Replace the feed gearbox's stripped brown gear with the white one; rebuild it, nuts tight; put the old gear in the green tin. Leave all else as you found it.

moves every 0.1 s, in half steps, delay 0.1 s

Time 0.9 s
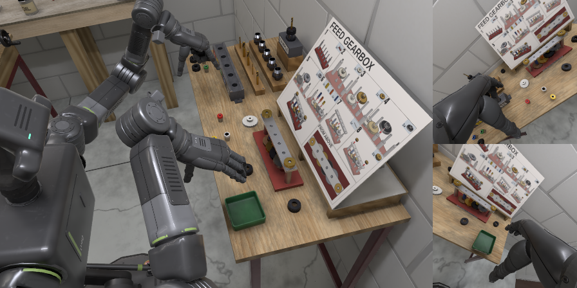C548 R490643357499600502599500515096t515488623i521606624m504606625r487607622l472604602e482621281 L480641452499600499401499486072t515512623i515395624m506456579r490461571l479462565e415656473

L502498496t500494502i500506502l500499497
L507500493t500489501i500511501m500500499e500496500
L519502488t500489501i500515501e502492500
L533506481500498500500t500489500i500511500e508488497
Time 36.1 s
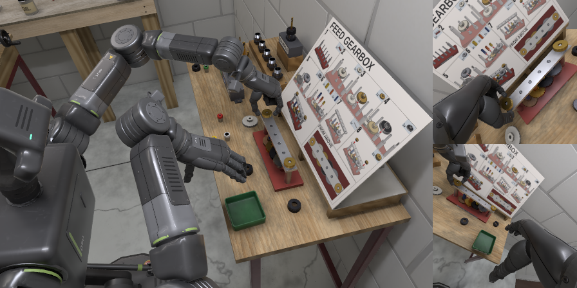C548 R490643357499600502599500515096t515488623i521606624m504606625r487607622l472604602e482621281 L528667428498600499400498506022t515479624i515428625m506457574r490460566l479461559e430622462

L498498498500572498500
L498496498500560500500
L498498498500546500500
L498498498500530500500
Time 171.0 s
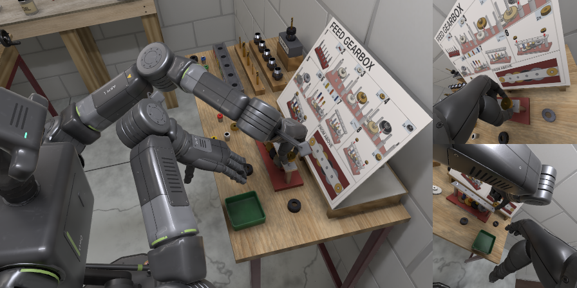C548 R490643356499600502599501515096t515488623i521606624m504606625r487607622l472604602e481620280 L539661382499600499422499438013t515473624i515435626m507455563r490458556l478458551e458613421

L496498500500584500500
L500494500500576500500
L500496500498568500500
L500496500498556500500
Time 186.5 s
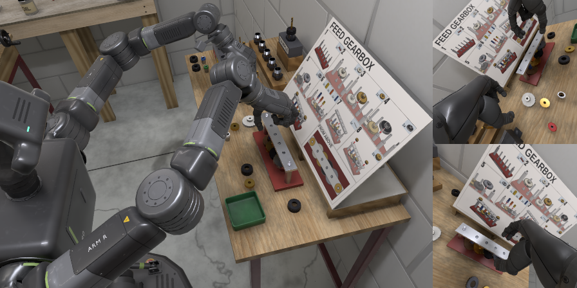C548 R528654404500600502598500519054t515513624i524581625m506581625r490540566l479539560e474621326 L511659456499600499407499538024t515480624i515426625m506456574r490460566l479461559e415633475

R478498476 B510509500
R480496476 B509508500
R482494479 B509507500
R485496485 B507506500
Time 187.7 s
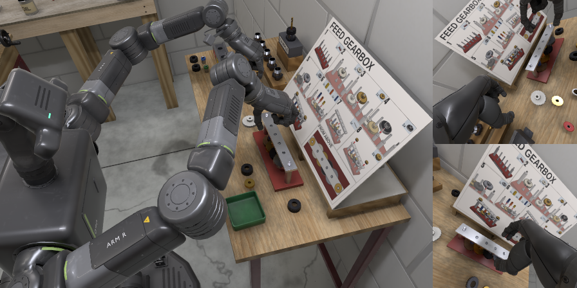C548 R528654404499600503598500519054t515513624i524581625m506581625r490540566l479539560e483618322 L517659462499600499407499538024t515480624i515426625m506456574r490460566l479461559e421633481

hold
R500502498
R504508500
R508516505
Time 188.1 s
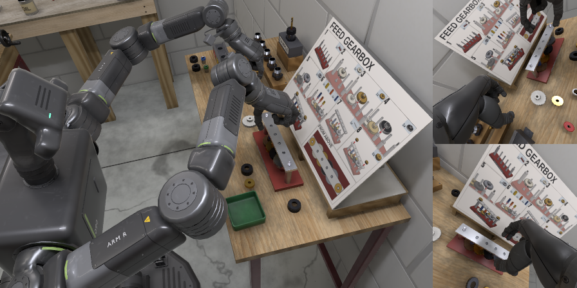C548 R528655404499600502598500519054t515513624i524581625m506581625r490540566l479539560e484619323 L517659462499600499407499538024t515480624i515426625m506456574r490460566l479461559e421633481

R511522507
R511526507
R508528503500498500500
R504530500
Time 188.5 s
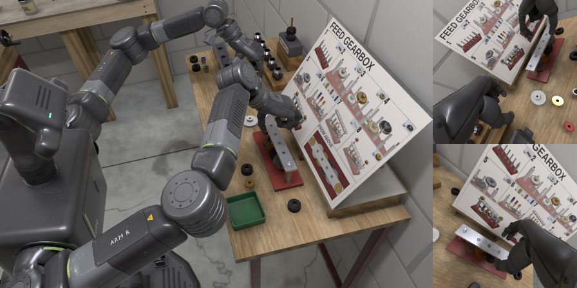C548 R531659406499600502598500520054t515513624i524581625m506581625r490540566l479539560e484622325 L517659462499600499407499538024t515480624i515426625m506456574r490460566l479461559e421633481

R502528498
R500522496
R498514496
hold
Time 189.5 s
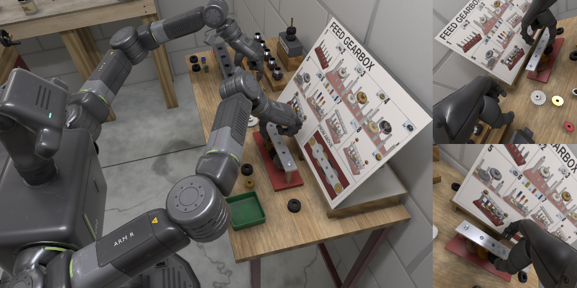C548 R532667406499600502598500520053t515513624i524581625m506581625r490540566l479539560e485625324 L517659462499600499407499538024t515480624i515426625m506456574r490460566l479461559e421633481

R498510498i500495500
R498512496t501510499i500495500m500496500r500500499l500500499
R498514496t500501500i500499500m500499500l500499500
R498514496t500498500
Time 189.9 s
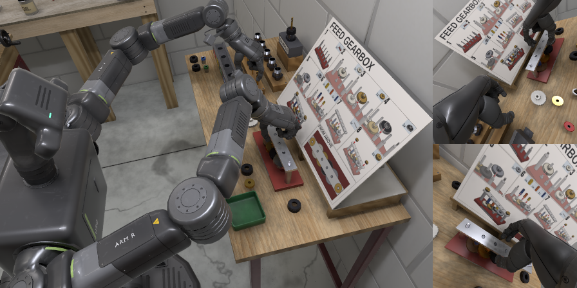C548 R532670406499600502598500520037t516522624i524574625m506574625r490540566l479539559e485626324 L517659462499600499407499538024t515480624i515426625m506456574r490460566l479461559e421633481

R498512498
R500508498
Rl500501500
hold
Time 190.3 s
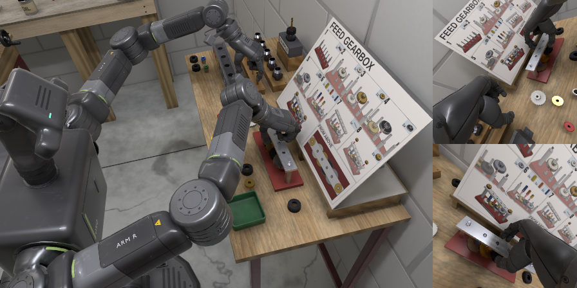C548 R532672406499600502598500520042t515518624i524575625m506575625r490540566l479538560e486628324 L517659462499600499407499538024t515480624i515426625m506456574r490460566l479461559e421633481

hold
Rt500504500i500495500m500496500r500500501
hold
Rt500504500i500495500m500496500
Rt500504500i500495500m500496500
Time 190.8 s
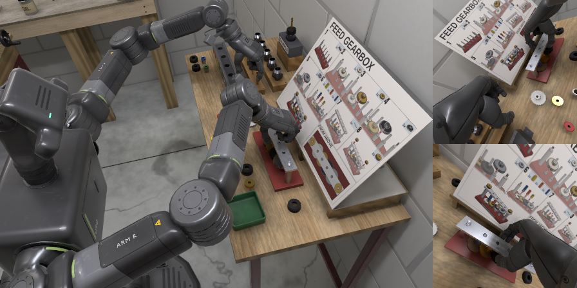C548 R532672406499600502598500520035t515522624i524571626m506572625r490540566l479539560e486628324 L517659462499600499407499538024t515480624i515426625m506456574r490460566l479461559e421633481

Ri500495500m500496500
Rt500503500i500497500m500496500
Rt500499500i500500499m500498500
Rt500509498i499494498m500497499r500500499l500500499
Rt501519495i499490497m500493497r500500497l500500497
R496498496t502526492i498486496m499489495
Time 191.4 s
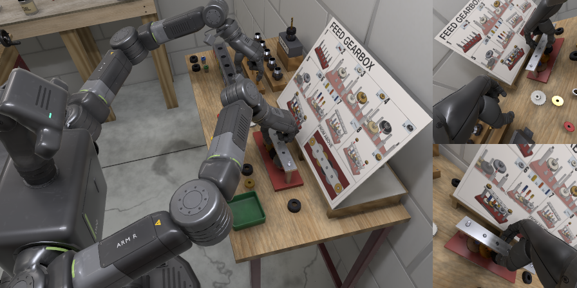C548 R532672406499600502598500520029t515524624i524568625m506568625r490540566l479539559e486628324 L517659462499600499407499538024t515480624i515426625m506456574r490460566l479461559e421633481

Rm499489496r500500497l501500497
Rr500500497
Rl501501498
Rr500500497l500500498
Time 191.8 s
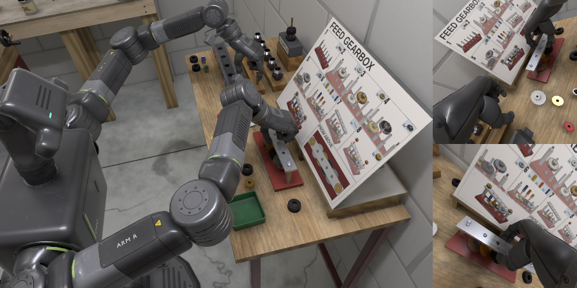C548 R532672406499600502598500521027t515526624i523567625m506567625r490540562l479539556e486628324 L517659462499600499407499538024t515480624i515426625m506456574r490460566l479461559e421633481

hold
Rr500500497l500500498
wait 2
Rr499501498l500501499
R498496498
R498492498
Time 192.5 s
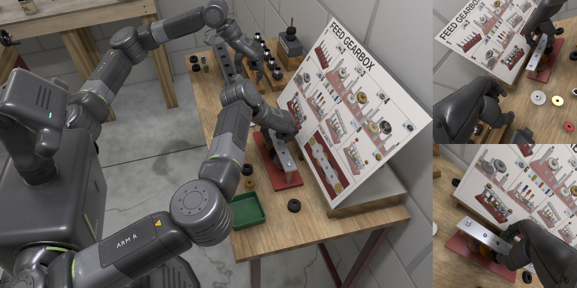C548 R532672406499600502598500521027t515526624i523567625m506567625r490540558l479540552e486628324 L517659462499600499407499538024t515480624i515426625m506456574r490460566l479461559e421633481

R498490498r500502499l500501499
R498490498
R498490498
R498488496
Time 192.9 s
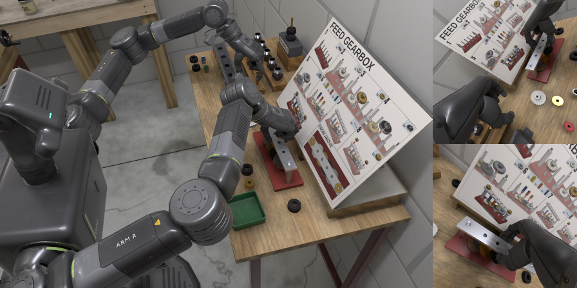C548 R532671406499600502598500520027t515526624i523567625m506567625r490542556l478542551e486627324 L517659462499600499407499538024t515480624i515426625m506456574r490460566l479461559e421633481

R498486496
R498486498
R498486498
R498484498
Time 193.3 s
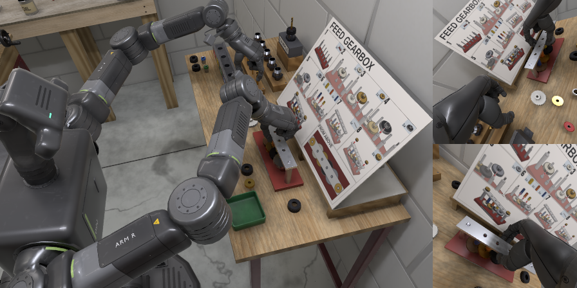C548 R532669406499600502598500521027t515526624i523567625m506567625r490543556l478542551e485627324 L517659462499600499407499538024t515480624i515426625m506456574r490460566l479461559e421633481

R498484496
R498486496
R500486496
R500486496
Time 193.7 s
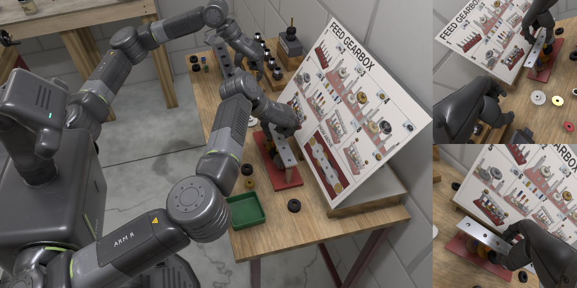C548 R532667406499600502598500521027t515526624i523567625m506567625r490543556l478542551e485625324 L517659462499600499407499538024t515480624i515426625m506456574r490460566l479461559e421633481

R498486498
R498486498
R498484498
R498488498
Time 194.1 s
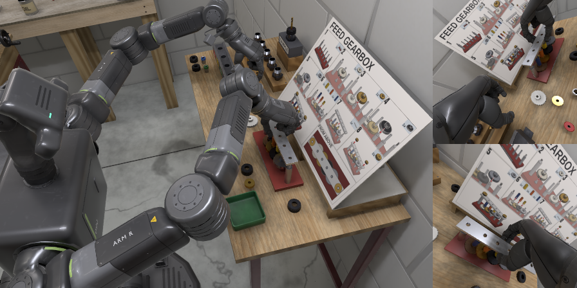C548 R532665406499600502598500520027t515526624i523567625m506567625r490543556l478542551e485624325 L517659462499600499407499538024t515480624i515426625m506456574r490460566l479461559e421633481

hold
hold
hold
R496494494
R493492491
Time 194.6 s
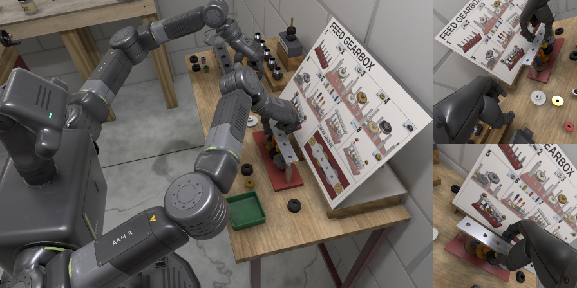C548 R532664406499600502598500520027t515526624i523567625m506567625r490543556l478542551e484624325 L517659462499600499407499538024t515480624i515426625m506456574r490460566l479461559e421633481

R491488487
R486484481
R482480475
R480480472500498500500
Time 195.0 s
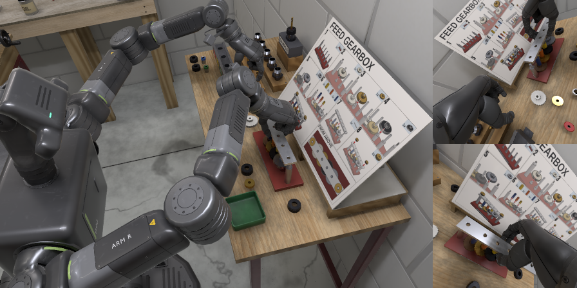C548 R530662403499600502598500520027t515526624i523567625m506567625r490543556l478542551e485622322 L517659462499600499407499538024t515480624i515426625m506456574r490460566l479461559e421633481

R479480462502494498500
R478484454502492498500
R482490445504486496500
R483494443505480492500
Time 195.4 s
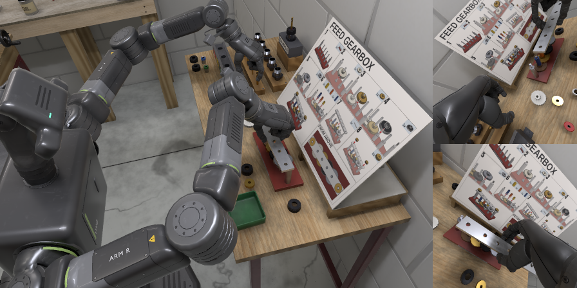C548 R527659396501600503597498524027t515526624i523567625m506567625r490543556l478542551e487620312 L517659462499600499407499538024t515480624i515426625m506456574r490460566l479461559e421633481

R487496441505478492500
R487498441505478492500
R487500441505480492500
R487500441507480491500
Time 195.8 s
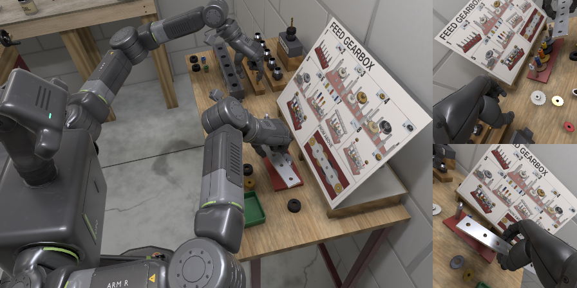C548 R525658384506599508592491538027t515526624i523567625m506567625r490543556l478542551e490621293 L517659462499600499407499538024t515480624i515426625m506456574r490460566l479461559e421633481

R487498441507478491500
R487498441505478492500
R487500441505478492500
R487502439505478492500
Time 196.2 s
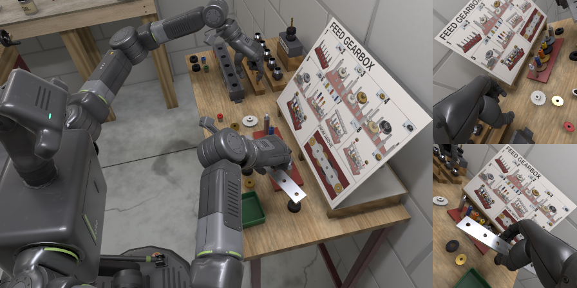C548 R523659372511598514584483551027t515526624i523567625m506567625r490543556l478542551e488625275 L517659462499600499407499538024t515480624i515426625m506456574r490460566l479461559e421633482

R487502437505478492500
R489500439505478492500
R491500441507480491500
R491502441507480491500
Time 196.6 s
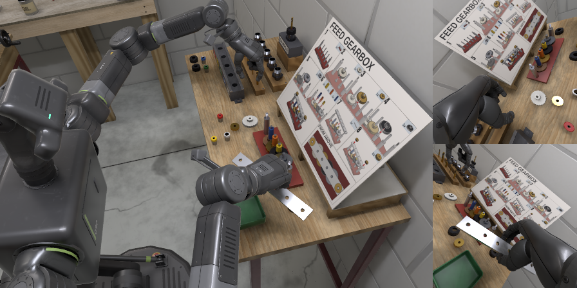C548 R521660358516596521572474565026t515526624i523567625m506567625r490543556l478542551e483631258 L517659462499600499407499538024t515480624i515426625m506456574r490460566l479461559e421633482

R491502441505478492500
R491502443505480492500
R494502448506482494500
R493502458504484494500
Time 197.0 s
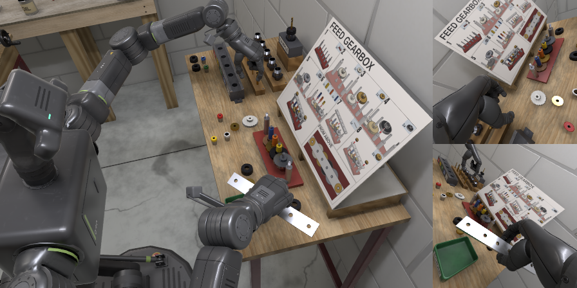C548 R520660347518594528560467573026t515526624i523567625m506567625r490543556l478542551e475636243 L517659462499600499407499538024t515480624i515426625m506456574r490460566l479461559e421634482

R493498466504488496500
R494498474502492498500
R497498482502494498500
R497498488
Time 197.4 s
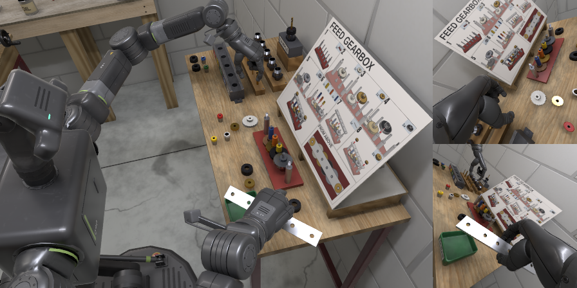C548 R519661341518593532553464577026t515526624i523567625m506567625r490543556l478542551e468639236 L517659462499600499407499538024t515480624i515426625m506456574r490460566l479461559e421634481

hold
hold
R498498498
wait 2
Lt500501500i500499500m500500501
Rt501524492i499487497m500489495 Lt500508502i501491502m499499512
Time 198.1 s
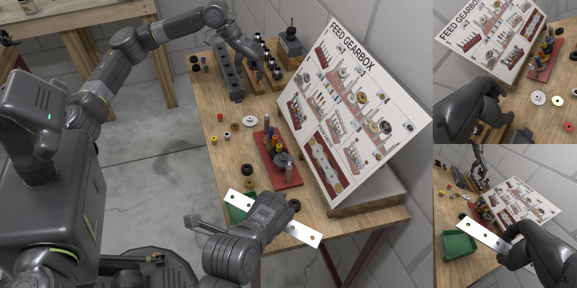C548 R519661339518593532551463577026t515526624i523567625m506567625r490543556l478542551e467640234 L517659462499600499407499538024t515480624i515426625m506456574r490460566l479461559e421633481

Lt500519501i502480501m499489532
Lt500526499i505476499m498461546
Lt500523497i504480497m501441535
Li506488498m501457516
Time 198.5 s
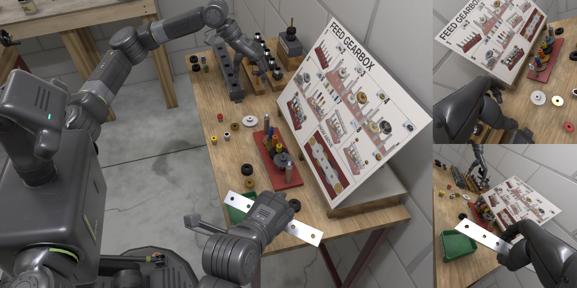C548 R519661339518593532552463577026t514526624i524566625m506567624r490543556l478542551e467640234 L517659462499600499407499538070t515503625i519403626m505432619r490460566l479461559e421633481

Lm502474502
hold
hold
hold
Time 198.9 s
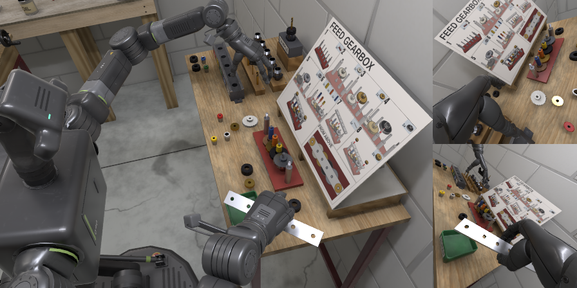C548 R519661339518593532552463577026t514526624i524566625m506567624r490543556l478542551e467640234 L517659462499600499407499538096t515512623i524394624m507394626r490460566l479461559e421633481

L500498494t500494502i500502501m500501500
Rt503524493 L501498486t500487502i500507501m500507500
L502498476t500484501i500511501m500512500
L505498465i500512500m500511500
L508498451t500492500i500511500m500511500
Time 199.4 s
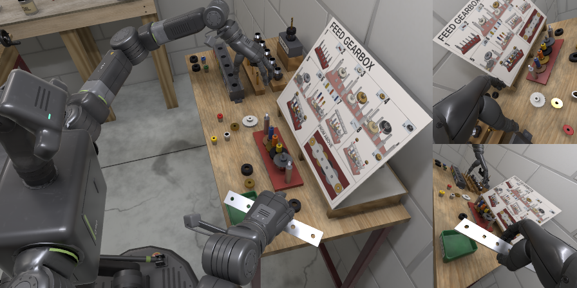C548 R519661339518593532552463577026t514525624i524566625m506567624r490543556l478542551e467640234 L518659460499600499407499538083t515499625i524403626m507401626r490460566l479461559e422633481

Rt504525492 L511498441t500490500i500511500m500511500
L513496435t500486500i500511500m500512500
L514496429i500511500m500512500
L514496427t500491500i500512500m500512500e529484484
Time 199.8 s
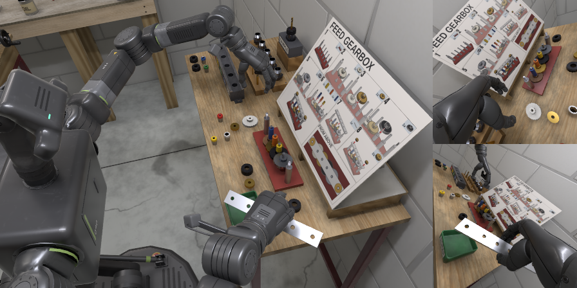C548 R519661339518593532552463577026t515525624i524566625m506567624r490543556l478542551e467640234 L520659450499600499407499538059t515489625i524416626m506414626r490460566l479461559e426633479

L512494425t500491500i500512500m500513500
L512494427t500499499i500502499m500502499
L514496427t501492498i500504499m500504498r500500498l500500499
L514498429t500497500i500503500m500504500r500501500l500500501
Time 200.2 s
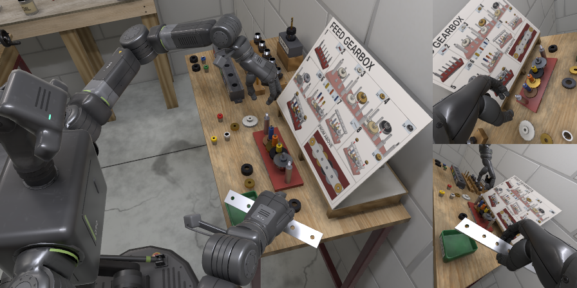C548 R519661339518593532552463577026t515525624i524566625m506567624r490543556l478542551e467640234 L524659433499600499407499538031t515476625i524430625m506429626r490460566l479461559e433630476

L514496429500498500500t500497500i500503500m500504500r500501500l500499500
L514496427t500494499i499504499m500505499r500500498l500499498e538482469
L512496427t500501500i500501500m500501500r500499501l500501500e535480467
L512498429t500496499i500502500m500502500r500499500l500501500
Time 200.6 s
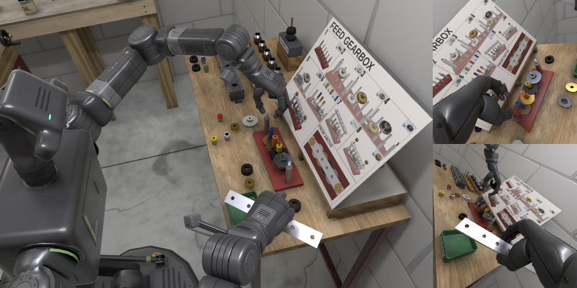C548 R520661339518593532552463577026t515525624i524566625m506567624r490543556l478542551e467640234 L529659417498600499407499537023t515471624i523434625m506433625r490460565l479460559e441627470

L512500429t500503501i501499501m500499501r500500502l500500501
R498498500500498500500 L511510437
L508520451
L504530474
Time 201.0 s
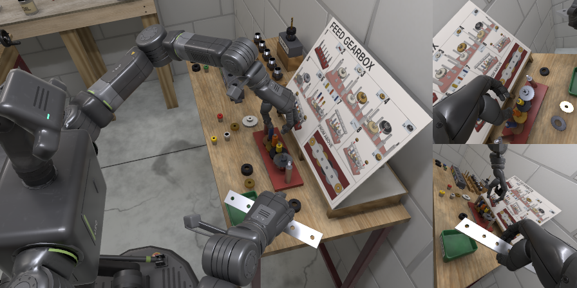C548 R519661339518593532551463578026t515525624i524566625m506567624r490543556l478542551e467640234 L532659403498600500407499537023t515472624i524434625m506434625r490460566l479461559e449625463

L499534492
L498526502
L498516502
Le500498500
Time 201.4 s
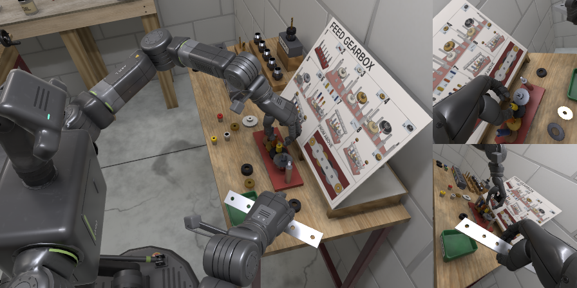C548 R519661339518593532551463578026t515525624i524566625m506567624r490543556l478542551e467640234 L533666399499600500407499537024t515473624i524434626m506434625r490460566l479461559e451627462

Rm499490497
hold
hold
hold
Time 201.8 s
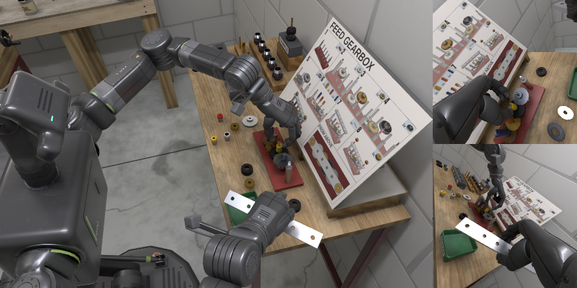C548 R520661339518593532551463578027t515525624i524566626m506567625r490543556l478542551e467640234 L533667399499600500407499537024t515473624i524434626m506434625r490460566l479461559e451627462

hold
hold
hold
L498498502
hold
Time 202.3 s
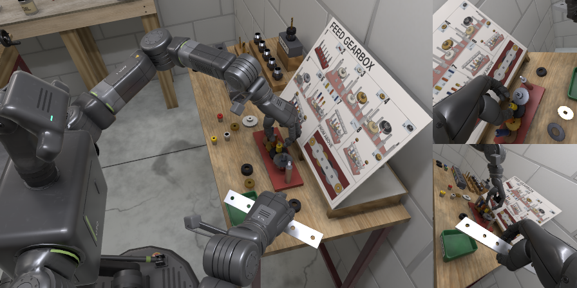C548 R520661339518593532551463578027t515525624i524566626m505567625r490543556l478542551e467640234 L533667399499600499407499537024t515473624i524434626m506434625r490460566l479461559e451627462

L496498502
hold
hold
hold
L498504502
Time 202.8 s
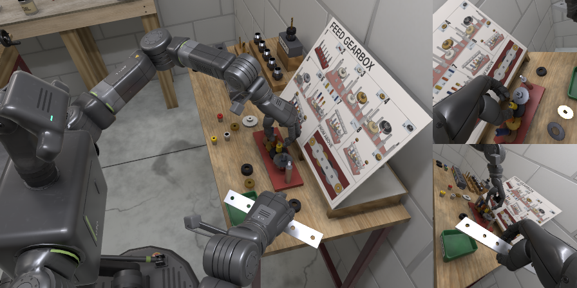C548 R519661339518593532551463578027t515525624i524566626m505567625r490543556l478542551e467640234 L533667400499600499407499537024t515473624i524434626m506434625r490460566l479461559e450627462

L498510502
L498518500
L496520500
L496522500
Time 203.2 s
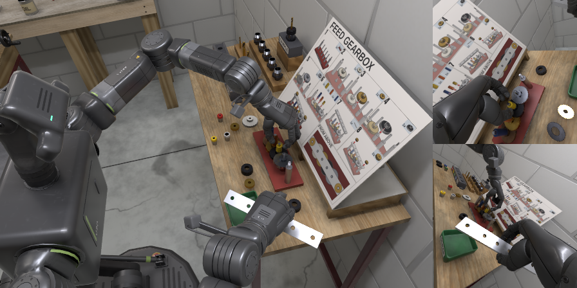C548 R519661339518593532551463578027t515525624i524566626m505567625r490543556l478542551e467640234 L533669400499600499407499537024t515473624i524434626m506434625r490460566l479461559e450628463

L498520500
L498518500
L498512502
hold
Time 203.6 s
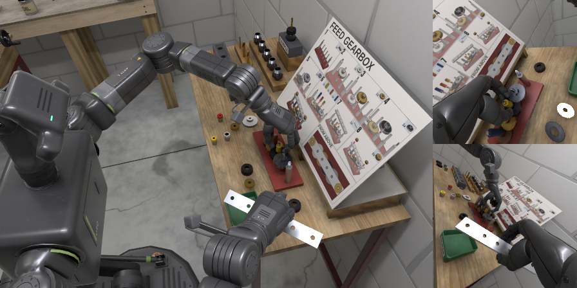C548 R519661339518593532551463578027t515525624i524566626m505567625r490543556l478542551e467640234 L533674400499600499407499537024t515473624i524434626m506434625r490460566l479461559e451630463

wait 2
Lt500495500i500506500m500505500
hold
Lt500495500i500506500m500505500
Lt500496500i500506500m500505500
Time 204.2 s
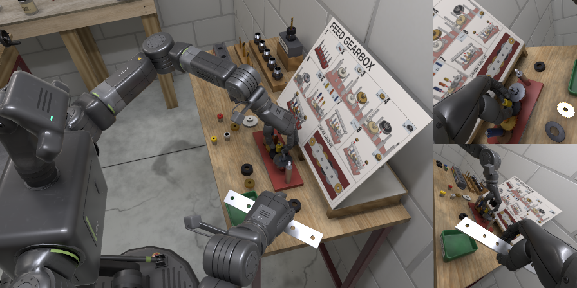C548 R519661339518593532551463578027t515525624i524566626m505567625r490543556l478542551e467640234 L533675400499600499407499537016t515469624i524438626m506437625r490460566l479461559e450631463

Lt500496500i500506500m500505500
Lt500496500i499507500m500505500
Lt500498499i499503499m500501499
Lt501494498i499504498m500502498r500500499l500500499
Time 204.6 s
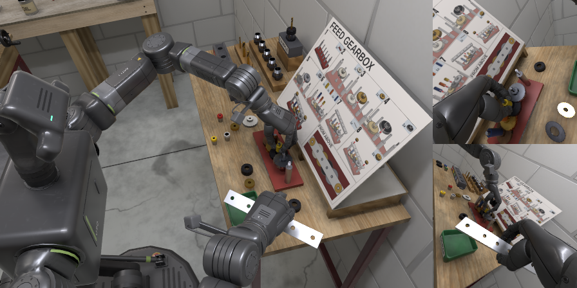C548 R519661339518593532551463578027t515525624i524566626m505567625r490543556l478542551e467640234 L533675400499600499407499537009t515467625i524443627m507442626r490460566l479461559e450631463

Lt501489496i499505497m499504497r500500497l500500497
Ll501500497
Li498506498r500500497
Lm500504499r500500497l501499498
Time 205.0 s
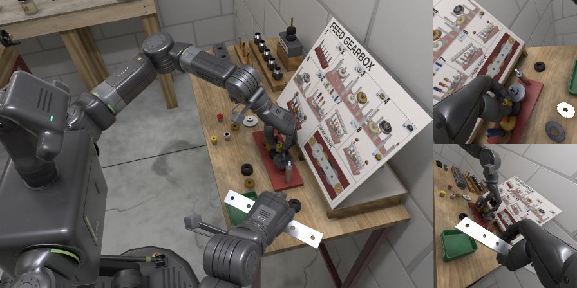C548 R519661339518593532551463578027t515525624i524566626m505567625r490543556l478542551e467640234 L533675400499600499407499537007t515465624i525444626m506443625r490460564l479461557e451631463

Ll500500498
Lt502491498r500500497l500500498
Ll500500498
L496496500r500499497l500499498
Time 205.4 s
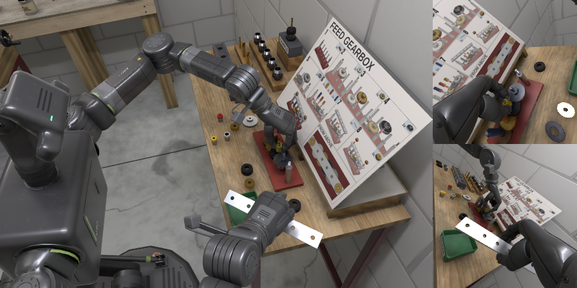C548 R519661339518593532551463578027t515525624i524566626m505567625r490543556l478542551e467640234 L533675400499600499407499537007t515465624i524444626m506443625r490460560l479460554e450631463

L496492500
L496486502
L496482502r500499498l500499498
L496480500
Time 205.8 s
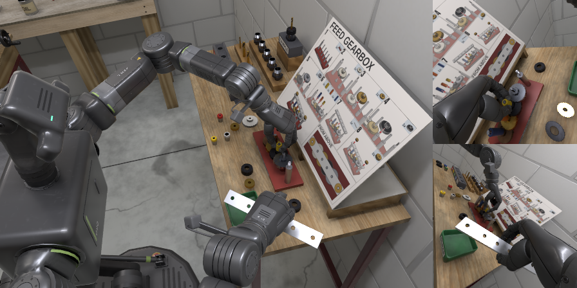C548 R520661339518593532551463578027t515525624i524566626m505567625r490543556l478542551e467640234 L533674400499600499407499537007t515465624i524443626m506443625r490459558l479459552e450630464

L496480500
L496478500i499507497r499498499
L498478500e500482494
L498476500e500482494
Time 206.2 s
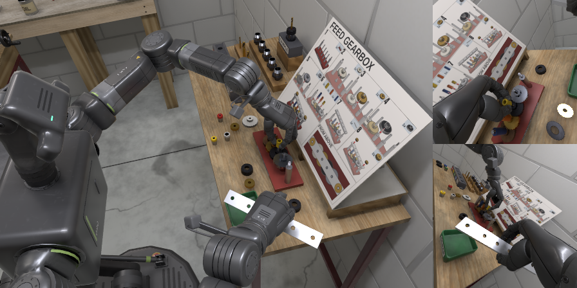C548 R520661339518593532551463578027t515525624i524566626m505567625r490543556l478542551e467640234 L533670400499600499407499537007t515464624i524443626m506442625r490458556l478458551e450629463

L496476500e502492496
L496482500e502498498
L500484500
L500478502
